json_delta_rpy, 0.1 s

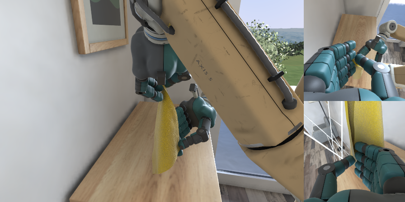R 514 5 1102, 41 85 -33, 86 -48 -19, 0, tips 0 -12 178, 43 12 183, 14 12 183, -14 12 183, -43 12 183. L 573 28 1299, 10 -73 -68, -99 -15 1, 0, tips 0 14 181, 43 -7 184, 14 -7 184, -14 -7 184, -43 -7 184. Camera 506 472 1423, 19 -91 -38, -98 -20 0

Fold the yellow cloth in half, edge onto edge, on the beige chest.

{}
